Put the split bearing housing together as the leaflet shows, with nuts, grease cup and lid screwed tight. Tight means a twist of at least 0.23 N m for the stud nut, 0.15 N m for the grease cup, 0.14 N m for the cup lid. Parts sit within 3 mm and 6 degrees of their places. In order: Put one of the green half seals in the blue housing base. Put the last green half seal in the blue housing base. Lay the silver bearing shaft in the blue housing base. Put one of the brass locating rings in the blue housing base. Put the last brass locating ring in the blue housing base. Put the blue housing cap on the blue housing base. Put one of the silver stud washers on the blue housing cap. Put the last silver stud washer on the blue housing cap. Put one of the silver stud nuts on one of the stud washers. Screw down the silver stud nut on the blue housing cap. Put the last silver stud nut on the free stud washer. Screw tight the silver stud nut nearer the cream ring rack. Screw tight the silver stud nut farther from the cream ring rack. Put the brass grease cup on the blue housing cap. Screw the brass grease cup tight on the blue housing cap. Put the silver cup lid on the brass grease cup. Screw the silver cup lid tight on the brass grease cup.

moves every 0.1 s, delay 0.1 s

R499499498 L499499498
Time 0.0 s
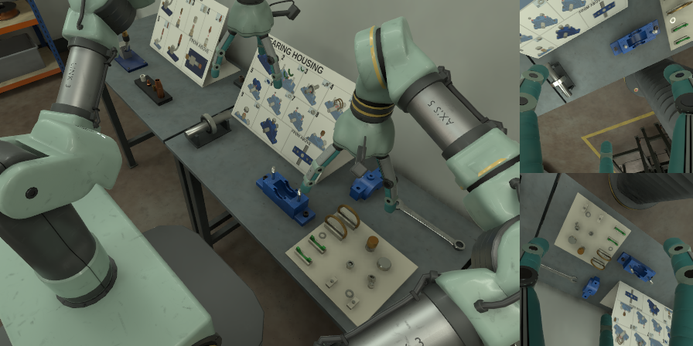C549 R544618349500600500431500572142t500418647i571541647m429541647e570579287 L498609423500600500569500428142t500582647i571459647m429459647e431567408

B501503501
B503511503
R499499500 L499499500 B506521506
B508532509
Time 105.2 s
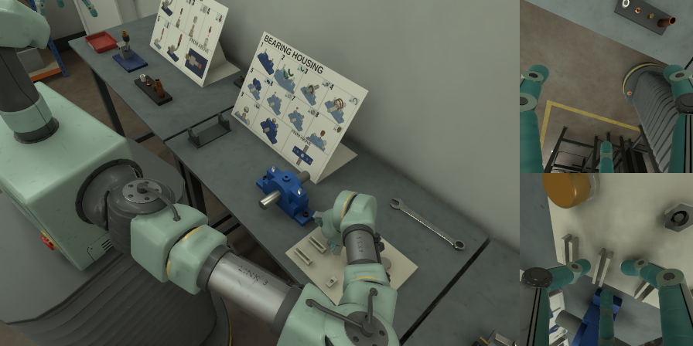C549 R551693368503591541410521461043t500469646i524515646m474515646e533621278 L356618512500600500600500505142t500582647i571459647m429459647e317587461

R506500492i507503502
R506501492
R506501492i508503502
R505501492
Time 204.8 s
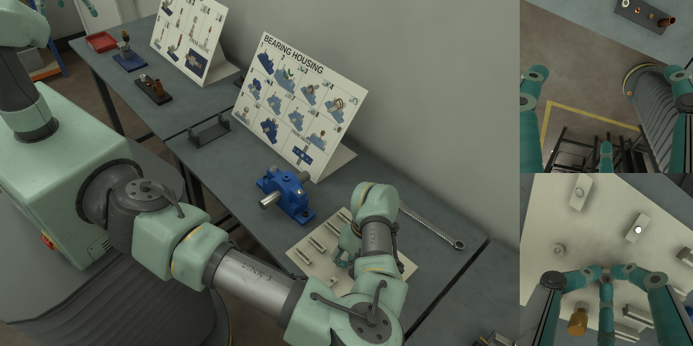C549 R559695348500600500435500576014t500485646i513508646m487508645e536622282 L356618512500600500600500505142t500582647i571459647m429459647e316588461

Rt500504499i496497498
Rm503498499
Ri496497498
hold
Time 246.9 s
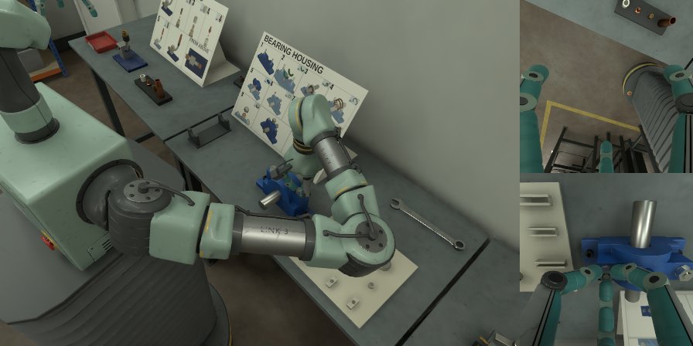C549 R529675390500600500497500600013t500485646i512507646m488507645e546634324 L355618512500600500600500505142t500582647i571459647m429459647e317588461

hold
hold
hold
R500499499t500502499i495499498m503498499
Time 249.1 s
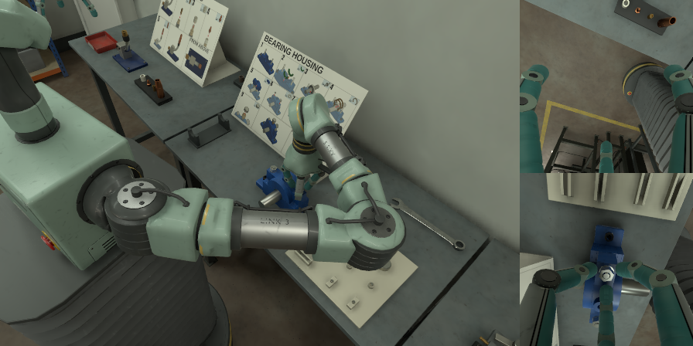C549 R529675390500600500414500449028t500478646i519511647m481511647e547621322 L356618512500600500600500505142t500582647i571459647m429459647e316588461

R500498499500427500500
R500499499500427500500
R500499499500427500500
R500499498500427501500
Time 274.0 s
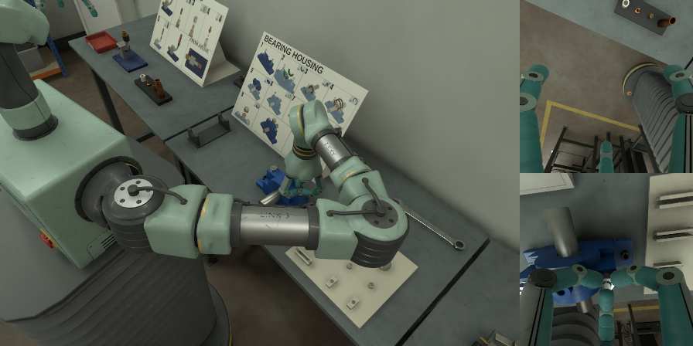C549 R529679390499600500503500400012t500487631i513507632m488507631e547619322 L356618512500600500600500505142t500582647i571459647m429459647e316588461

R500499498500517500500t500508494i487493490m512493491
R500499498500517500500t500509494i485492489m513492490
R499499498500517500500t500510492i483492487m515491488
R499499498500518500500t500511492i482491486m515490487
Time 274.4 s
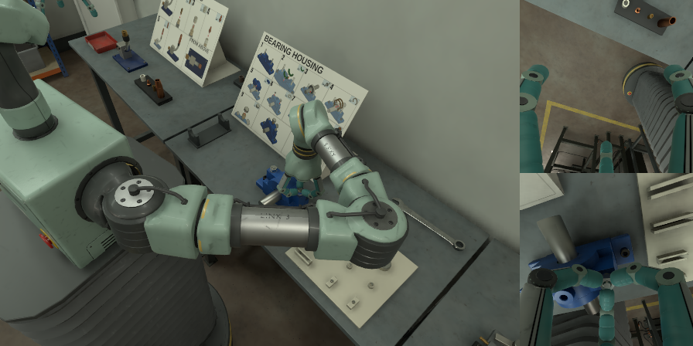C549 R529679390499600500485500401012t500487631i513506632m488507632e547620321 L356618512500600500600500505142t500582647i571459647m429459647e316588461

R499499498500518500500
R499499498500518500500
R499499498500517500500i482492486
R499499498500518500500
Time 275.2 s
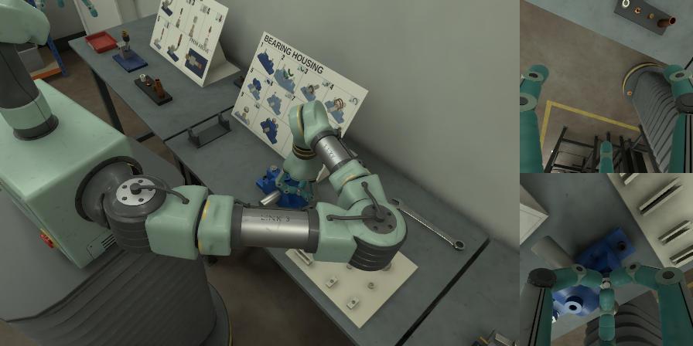C549 R529679390500600500452500412012t500486632i514505632m489507631e547622321 L356618512500600500600500505142t500582647i571459647m429459647e316588461

R500499498500507500500
R500499498500507500500
R500499498500507500500
R501500497500506500500
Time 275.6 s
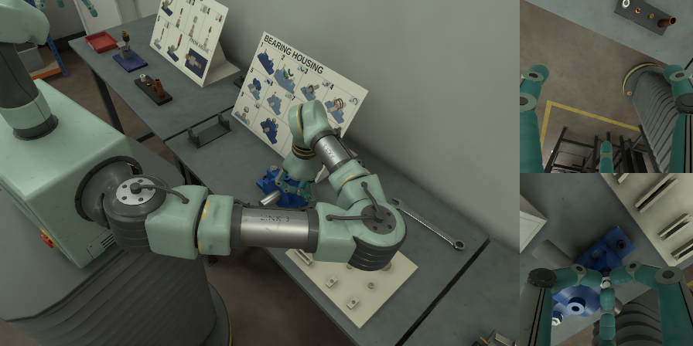C549 R529679390500600500447500415012t500486632i515505633m490508632e547622321 L355618512500600500600500505142t500582647i571459647m429459647e316588461

R500500498500506500500
R500500498500507500500
R500500498500507500500
R501500497500507501500
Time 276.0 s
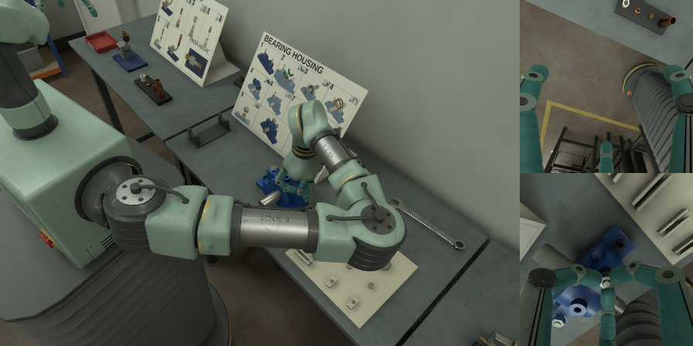C549 R529679390500600500441500419013t500486632i515504633m490508632e547622321 L355618512500600500600500505142t500582647i571459647m429459647e316588461

R501500497500508501500i478494484m515487486
R501500498500512501500
R500500498500512500500
R500501498500509500500
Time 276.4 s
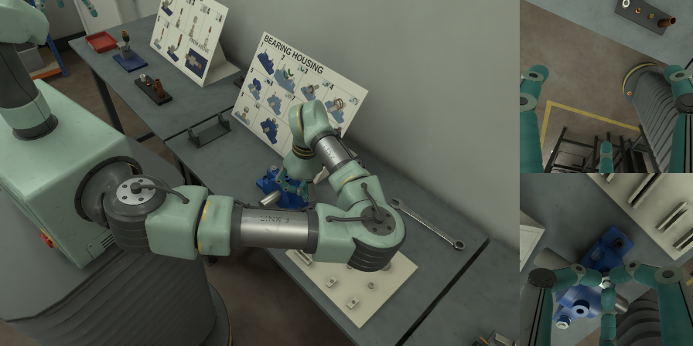C549 R529679390500600500434500425013t500485633i515504633m490509632e547623321 L355619512500600500600500505142t500582647i571459647m429459647e316588461

hold
Ri477496484m514485485
hold
R500500498500501500500
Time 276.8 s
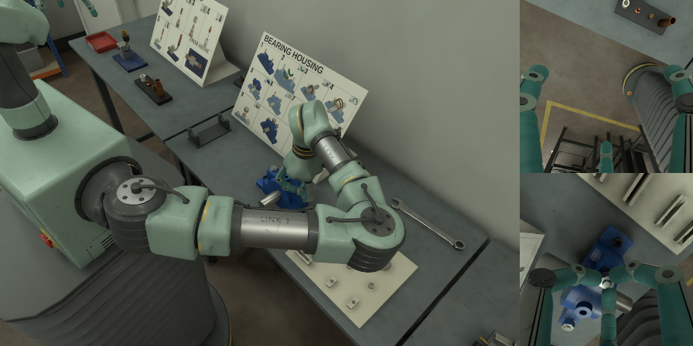C549 R529679390500600500430500429013t500485633i515504633m490509632e547623321 L356618512500600500600500505142t500582647i571459647m429459647e316588461

R500499499500500500500
hold
hold
Ri478496484m514484485
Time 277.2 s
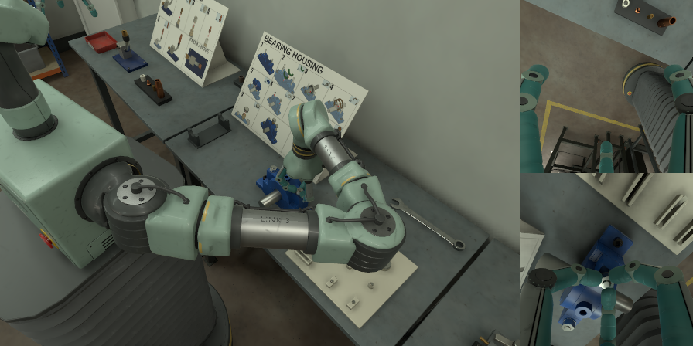C549 R529679390500600500430500428013t500486633i515504633m489509632e547623321 L356618512500600500600500505142t500582647i571459647m429459647e316588461

Rt500512491i480496486m513487487
Rt500505496i491498495m506494495
Rt500499500i501500500m500501500
Rt500498500i502501500m499501500
Rt500496500i503502500m497502500
Rt500495500i504503500m495502500
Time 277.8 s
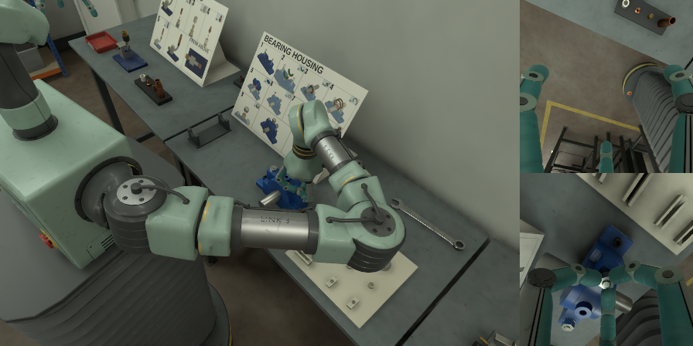C549 R529679390500600500430500429015t500484633i515504633m489509632e547623322 L356618512500600500600500505142t500582647i571459647m429459647e316588461

Rt500497500i502504500
Rm497500500
Ri499503500
Rm499499500
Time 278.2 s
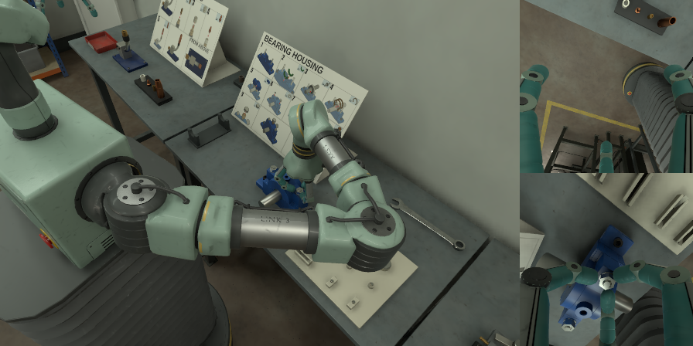C549 R529679390500600500430500429023t500480633i517509633m484511632e547623322 L356618512500600500600500505142t500582647i571459647m429459647e316588461

hold
hold
R500499498500490500500
R500499497500479500500
R500499497500471500500
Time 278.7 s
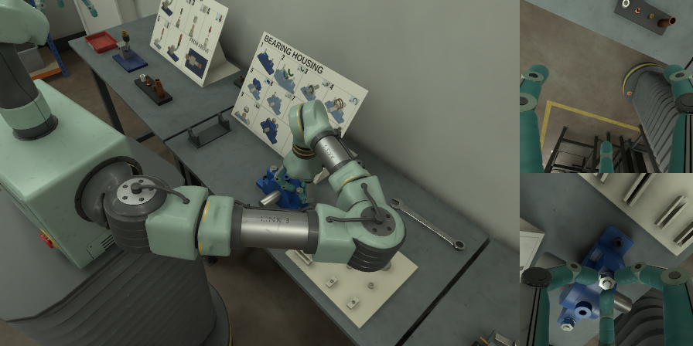C549 R529679390500600500436500423023t500480633i517510633m484510632e547622321 L356618512500600500600500505142t500582647i571459647m429459647e316588461

R499499497500469500500
R499499498500477500500
R500498499
hold
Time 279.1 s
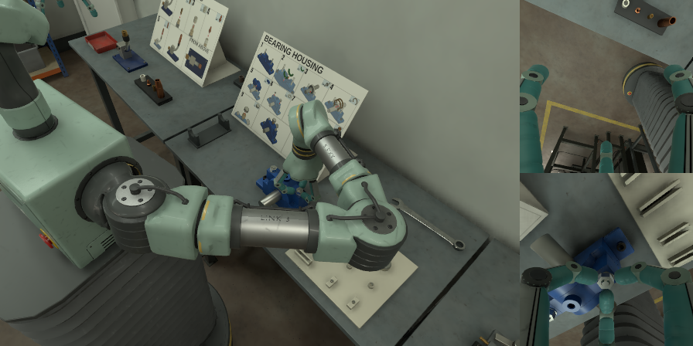C549 R529679389500600500459500409023t500480633i517510633m484510632e547621321 L356618512500600500600500505142t500582647i571459647m429459647e316588461

hold
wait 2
Rt500505500i495497500m504497500
hold
Rt500505500
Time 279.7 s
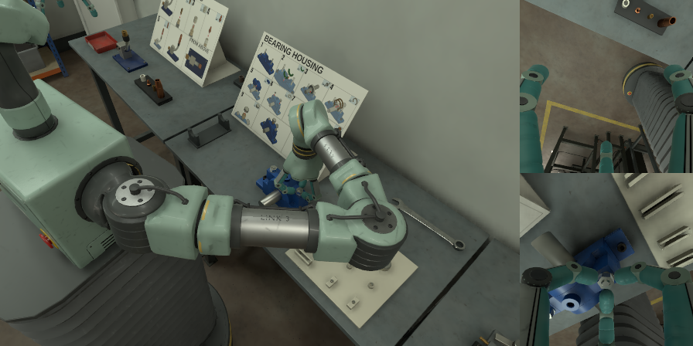C549 R529679389500600500460500408021t500481633i516509633m484509632e547621321 L356618512500600500600500505142t500582647i571459647m429459647e316588461

Rt500499500i495497500m504498500
Ri500500499m504498500
Rt500505497i493496495m506497496
Rt500511493i487493489m512493490
Rt500512493i486492489m512493489
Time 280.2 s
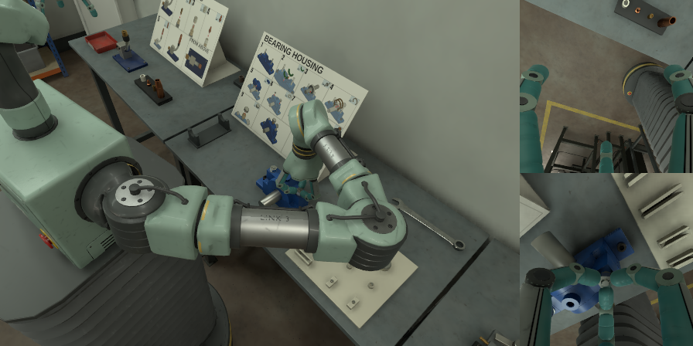C549 R529679389500600500460500408012t500485632i512507632m489506632e547621321 L356618512500600500600500505142t500582647i571459647m429459647e316588461

Rt500510494i487493491m511494491
Rt500511493i486491489m513492489
Rt500512492i484490487m514491487
Rt500513491i483489485m516490486
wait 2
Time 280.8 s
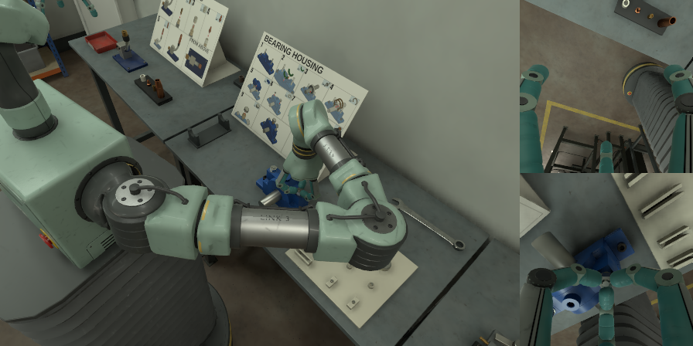C549 R529679389500600500460500408012t500485632i512507632m489507632e547621321 L356618512500600500600500505142t500582647i571459647m429459647e316588461

hold
hold
R500499498500502500500
R500499498500507500500
R500500498500511500500
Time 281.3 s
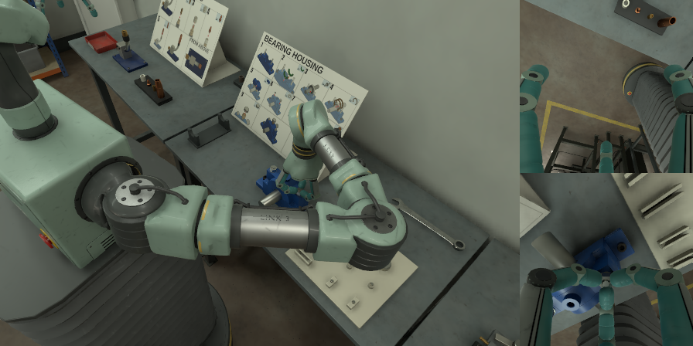C549 R529679389500600500459500409012t500485632i512507632m489507632e547621321 L356618512500600500600500505142t500582647i571459647m429459647e316588461

R500500499500514500500t500510494i487492490m511492490
R500500499500515500500t500510493i485492489m512491489
R500500499500515500500t500512492i483491487m513490487
R501500499501514500500t500513490i481491485m515489485
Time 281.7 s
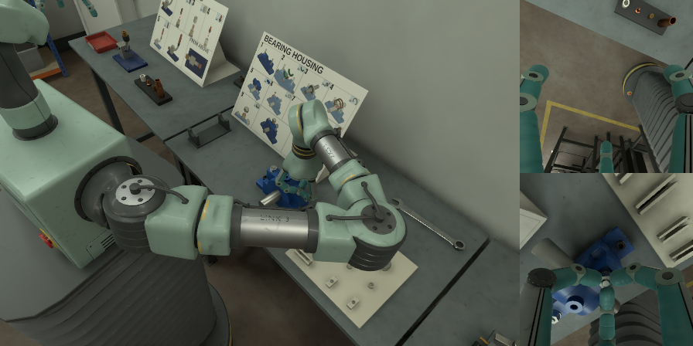C549 R529679389500600500449500414012t500485632i513506632m490507632e547622321 L355618512500600500600500505142t500582647i571459647m429459647e316588461

R501500499501511500500
R501500498500509500500m514488485
R501500498500507500500
R501500498500507501500
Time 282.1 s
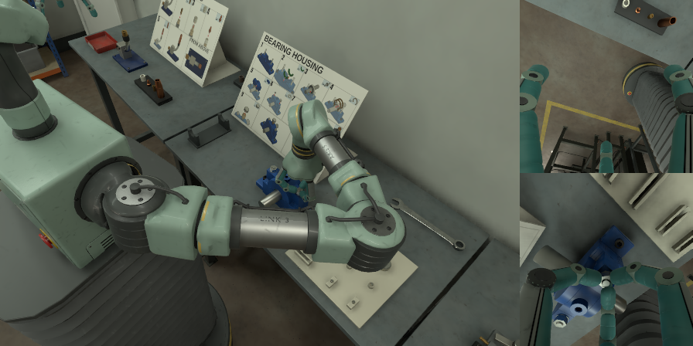C549 R529679389500600500438500422013t500485633i514506633m490508632e547622321 L355618512500600500600500505142t500582647i571459647m429459647e316588461

R501500498500506501500
R501501498500506500500i480492485m514486485
R501501498500506500500
R500501498500506500500
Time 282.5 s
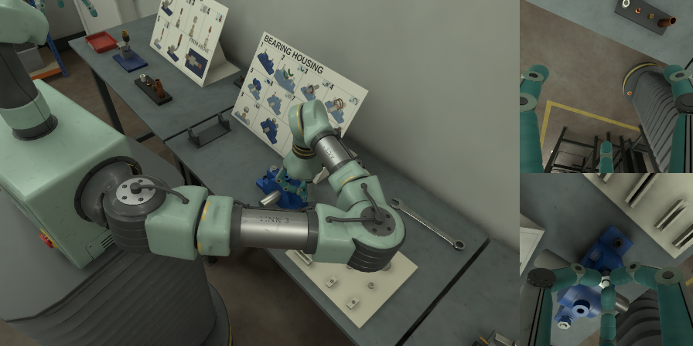C549 R529679389500600500433500425013t500485633i514505633m490509632e547623321 L355618512500600500600500505142t500582647i571459647m429459647e316588461

R501501498501506500500
R501501498501506500500
R501501498500506500500i479494485m513485485
R501501499500506500500
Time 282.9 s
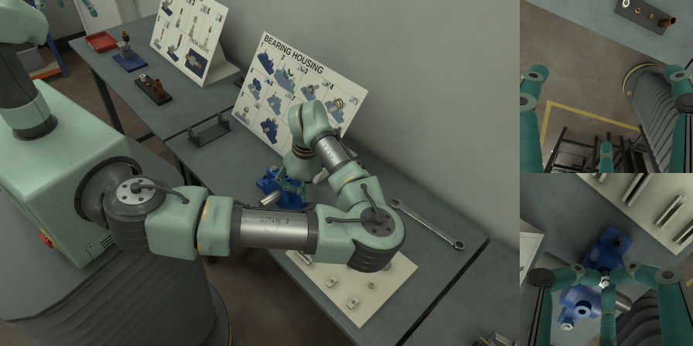C549 R529679389500600500430500429013t500485633i514505633m490509632e547623321 L355618512500600500600500505142t500582647i571459647m429459647e316588461

hold
Rm513483485
hold
hold
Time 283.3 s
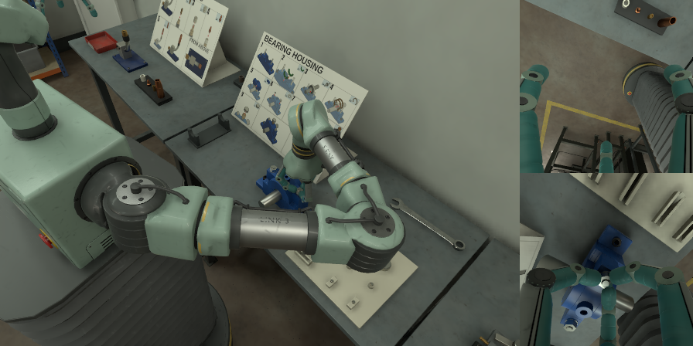C549 R529679389500600500427500432014t500484633i514505633m490509632e547623321 L355618512500600500600500505142t500582647i571459647m429459647e316588461

R500499499500500500500
Ri478495485m512482484
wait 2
R500499499500500500500
hold
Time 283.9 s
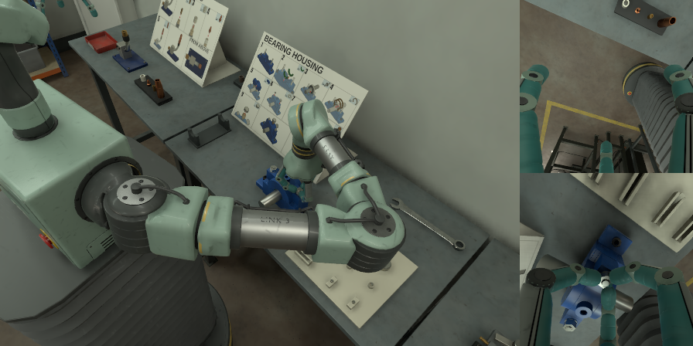C549 R529679389500600500428500431013t500484633i514505633m490509632e547623321 L356618512500600500600500505142t500582647i571459647m429459647e316588461

Ri478496485m511481484
hold
Rt500510493i484496490m509486489
R500499499t500503498i495499497m503495497
Rt500499500i501500500m499500500
Rt500497500i502501500m498501500
Rt500496500i503502500m497502500
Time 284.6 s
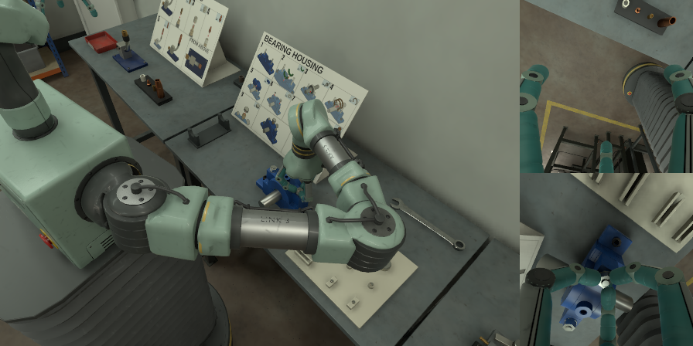C549 R529679389500600500428500431014t500484633i514505633m489509632e547623322 L356618512500600500600500505142t500582647i571459647m429459647e316588461

Rt500496500i503502500m496502500
Rt500498500
Ri501502500m497500500
Rt500501500i500502500
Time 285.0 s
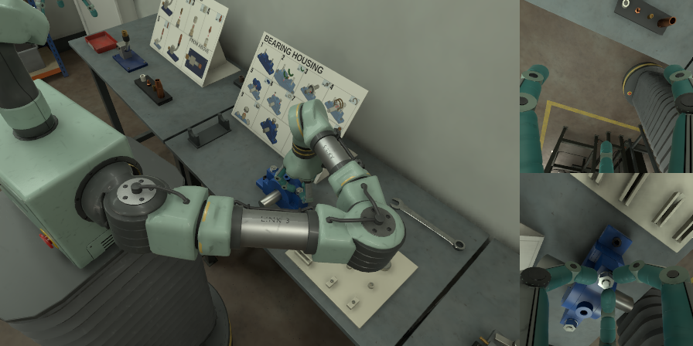C549 R529679389500600500428500431023t500480633i517508633m485511632e547623321 L356618512500600500600500505142t500582647i571459647m429459647e316588461

Rm498499500
Ri500501500
Ri500501500
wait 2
R497487502501502500500
R493477507
R482476518501503500500
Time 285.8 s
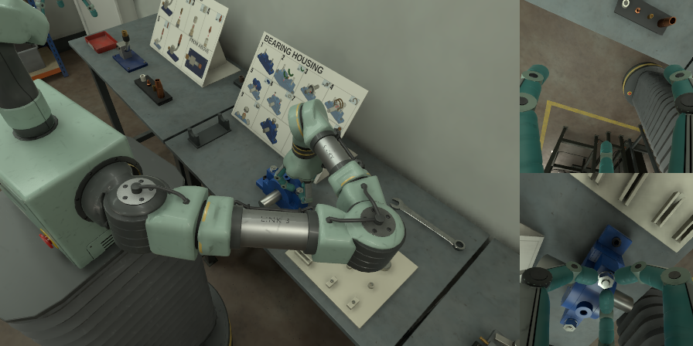C549 R529678389500600500427500431023t500481633i517509633m483510632e547623322 L356618512500600500600500505142t500582647i571459647m429459647e316588461

R472484529500504500500
R466492537500504500500
R467496539500504500500
R471499535500504500500
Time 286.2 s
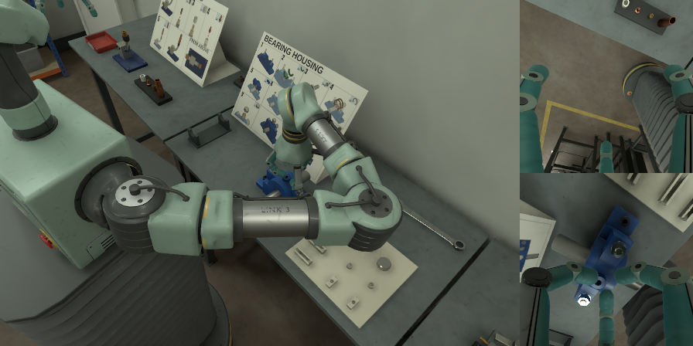C549 R522672397500600500425500434023t500481633i517509633m483510632e547621332 L356618512500600500600500505142t500582647i571459647m429459647e316588461

R476502529
R483507519500502501500
R491510510
R497509503
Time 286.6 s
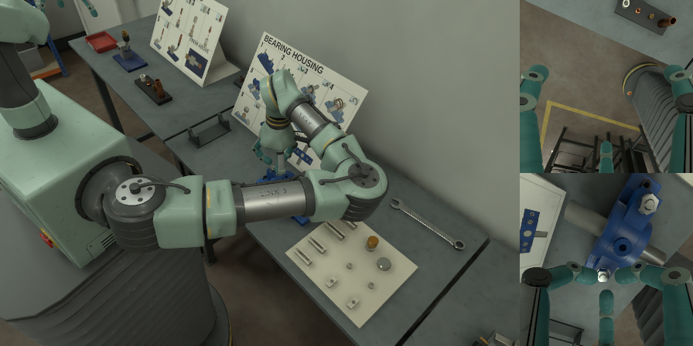C549 R513673408500600500422500437023t500481633i517509633m483510632e545623346 L356619512500600500600500505142t500582647i571459647m429459647e316588461

hold
hold
hold
R500499499
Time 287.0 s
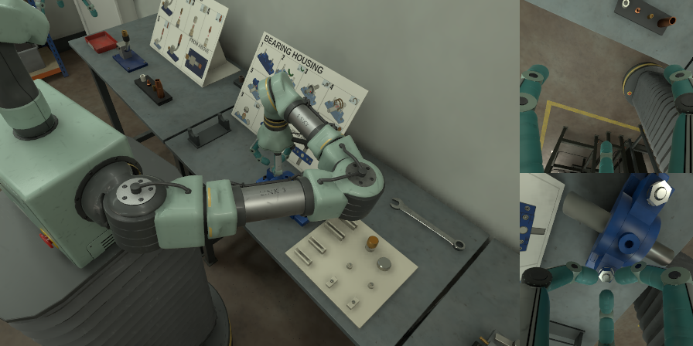C549 R512675409500600500422500437023t500481633i517509633m483510632e545624347 L356618512500600500600500505142t500582647i571459647m429459647e316588461

hold
R500502499
R499506499500498500500
R499509498500497500500
R499509498
hold
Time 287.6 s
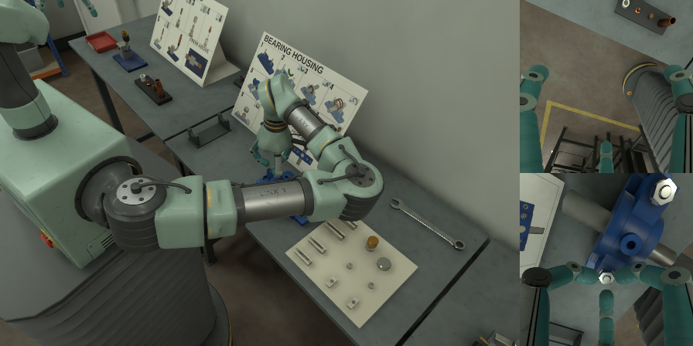C549 R512678409500600500423500436023t500481633i517509633m483510632e545625347 L356618512500600500600500505142t500582647i571459647m429459647e316588461

R500502498
R500500498
hold
hold
R500500499
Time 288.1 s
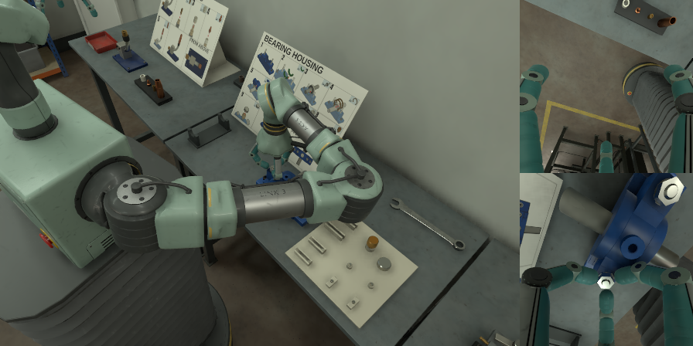C549 R512679409500600500424500435023t500481633i517509633m483510632e545626346 L356618512500600500600500505142t500582647i571459647m429459647e316588461

hold
R499501499
hold
hold
R500499498
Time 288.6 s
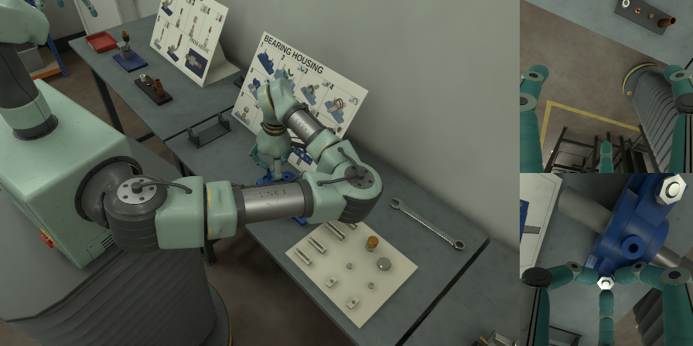C549 R512679409500600500424500435023t500481633i517509633m483510632e545626347 L356618512500600500600500505142t500582647i571459647m429459647e316588461

hold
hold
hold
R500498499
R501498499
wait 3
Rt500505500i495498500m504498500
hold
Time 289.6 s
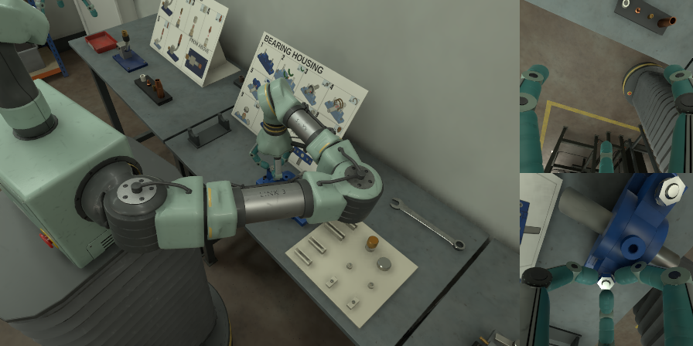C549 R512679409500600500424500435021t500482633i516509633m484509632e545626346 L356618512500600500600500505142t500582647i571459647m429459647e316588461

Rt500505500i495497500m504498500
Rt500499499i495497499m504497500
Rt500499499i500500499m504497500
Rt500503498i496497497m503498498
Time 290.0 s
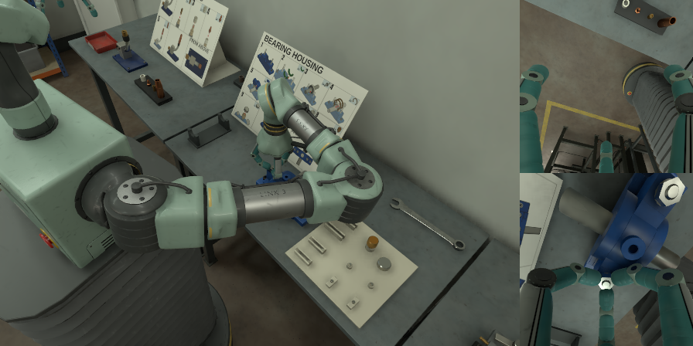C549 R512679409499600500424500435013t500484632i512507633m488507633e545626346 L356618512500600500600500505142t500582647i571459647m429459647e316588461

Rt500508496i490494492m509495493
Rt500509495i489494492m509495492
Rt500509495i488493491m510494492
Rt500509494i487493490m511493491
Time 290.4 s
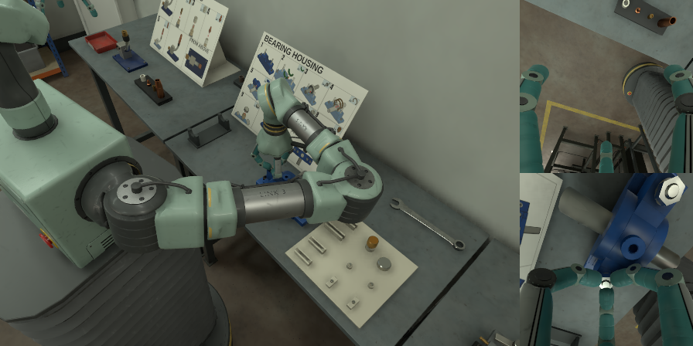C549 R512679409500600500424500435012t500486632i512507632m489507632e545626346 L356618512500600500600500505142t500582647i571459647m429459647e316588461

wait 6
R500499498500503500500
R500499498500508500500
R500499498500512500500
R500499498500515500500
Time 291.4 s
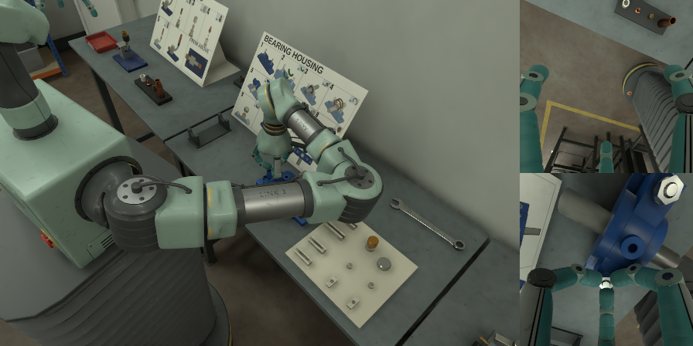C549 R512679409500600500421500439011t500486632i512507632m489507632e545626347 L356618512500600500600500505142t500582647i571459647m429459647e316588461

R501499498500516500500
R500500498500517500500
R500500498500517500500t500510494i485493489
R500500498501517500500t500511492i484492487m513492489
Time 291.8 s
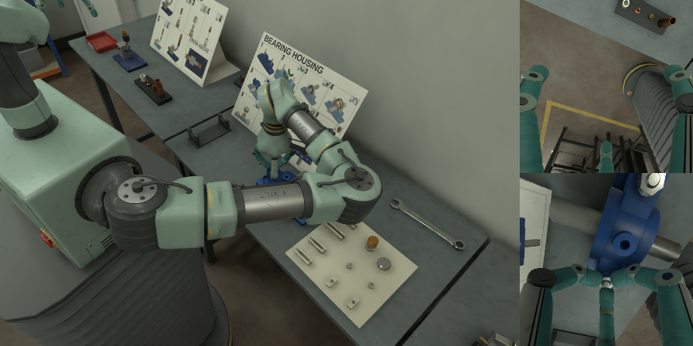C549 R512679409500600500412500453011t500486632i512507632m489507632e545628347 L355618512500600500600500505142t500582647i571459647m429459647e316588461

R500500498500517500500t500513491i482491485m514491487
R500500498500517500500i481491485m515490487
R500500498500517500500
R500500497500517500500
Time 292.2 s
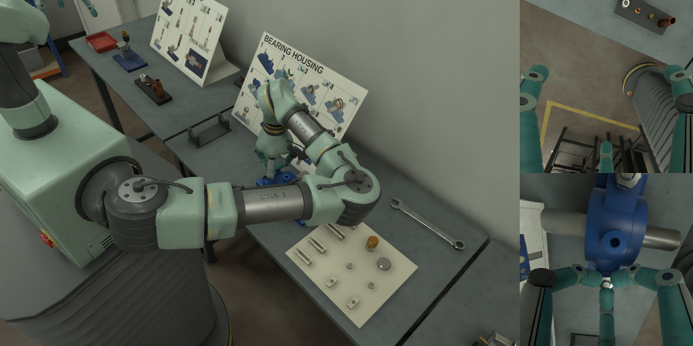C549 R512679409500600500405500468011t500486632i512507632m489507632e545629347 L356618512500600500600500505142t500582647i571459647m429459647e316588461

R501500497500517500500
R501499497500517500500
R500499497500517500500
R500499497500518500500
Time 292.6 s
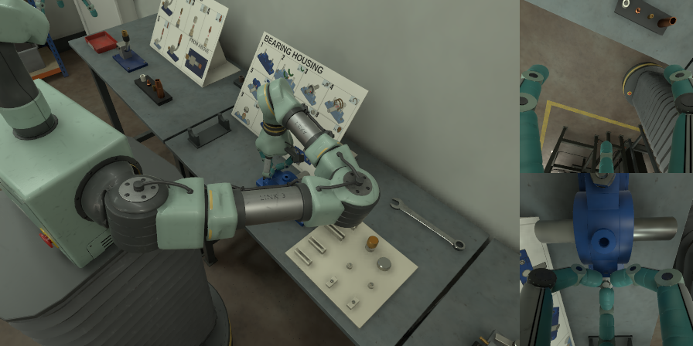C549 R512679409500600500401500486011t500486632i512507632m489507632e544630347 L355619512500600500600500505142t500582647i571459647m429459647e316588461

R500499497500518500500
R500499497500518500500
R501499497500517500500
R501499498500517500500
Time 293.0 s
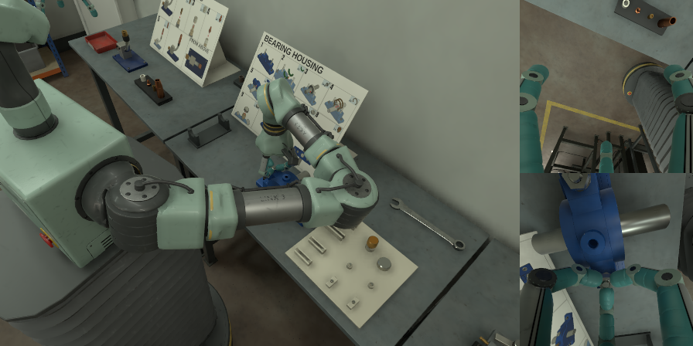C549 R512679409500600500400500508011t500486632i512507633m489507632e544632347 L356618512500600500600500505142t500582647i571459647m429459647e316588461

R501499498500517500500
R501499497500517500500
R500499497500517500500
R500499497500518500500
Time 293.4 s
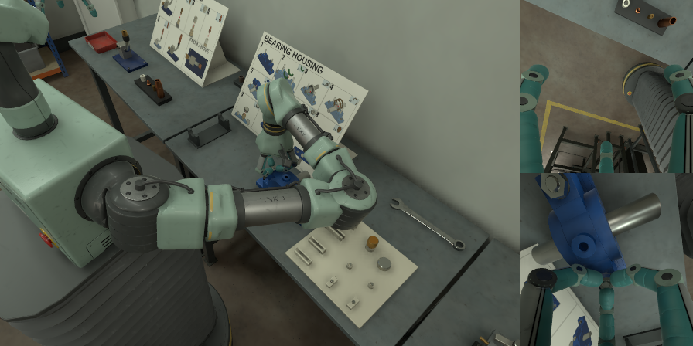C549 R512679409500600500403500524011t500486632i512507633m489507632e544633347 L355618512500600500600500505142t500582647i571459647m429459647e316588461

R500499498500516500500
R500499498500513500500
R500499498500509500500
R500499497500507500500
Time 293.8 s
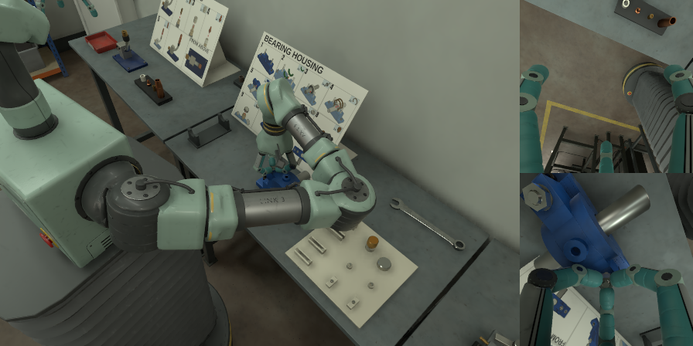C549 R512679409500600500409500541011t500486632i511507633m489507632e544634347 L356618512500600500600500505142t500582647i571459647m429459647e316588461

R500499497500507500500
R500499497500506500500
R500499497500505500500
Rt500513490i481492484
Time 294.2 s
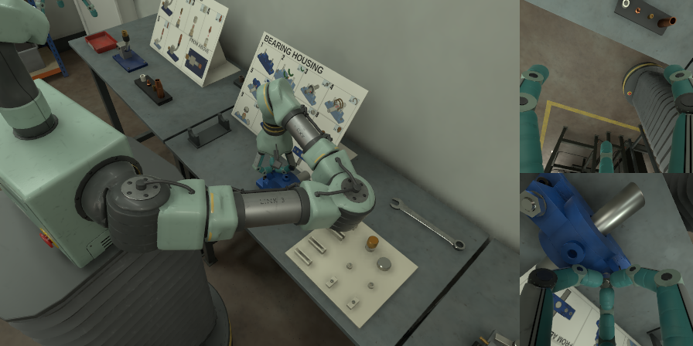C549 R512679409500600500411500546011t500487632i511507633m489507632e543635347 L356619512500600500600500505142t500582647i571459647m429459647e316588461

hold
hold
R500499498500500500500
hold
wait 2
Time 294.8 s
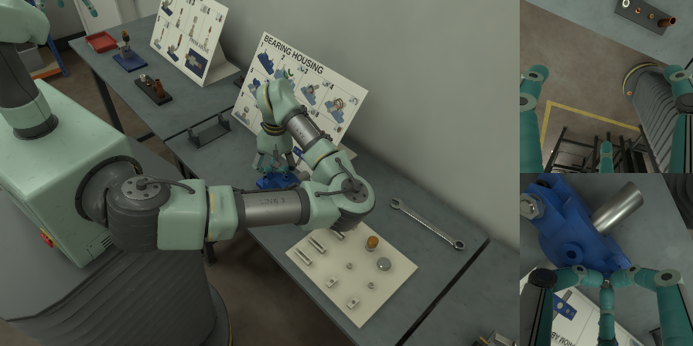C549 R512679409501600500412500548011t500487632i511507633m489507632e543635347 L356618512500600500600500505142t500582647i571459647m429459647e316588461

Rt500511492i483493487m513491489
Rt500505497i492497495m506496496
Rt500499500i501500500m499500500
Rt500498500i502501500m498501500
Rt500496500i503502500m497502500
Rt500495500i504503500m496502500
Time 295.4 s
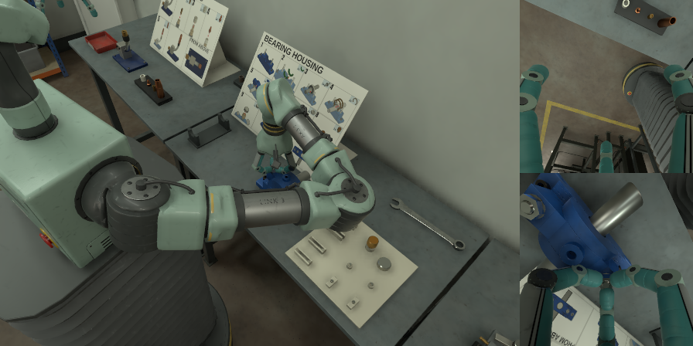C549 R512679409500600500412500548014t500485632i512508632m487508633e543635347 L356618512500600500600500505142t500582647i571459647m429459647e316588461

Rt500496500i504502500
Rm498501500
Rt500497501
Rt500497501i501500500m499500500
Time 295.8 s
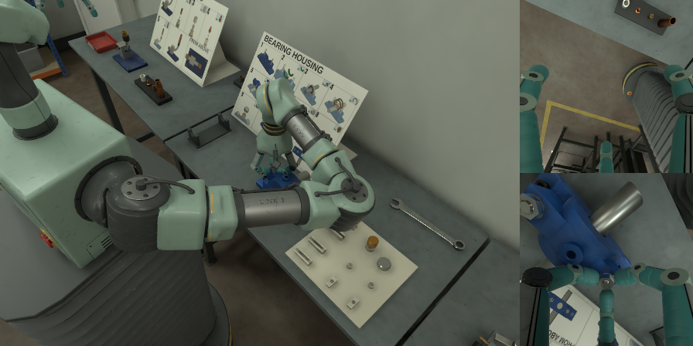C549 R512679409501600500412501548023t500481632i517510633m483510633e543635347 L356618512500600500600500505142t500582647i571459647m429459647e316588461

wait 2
R500500498500489500500t500497502
R500500498500476501500
R501500498501465501500
R501499499501460500500t500501500
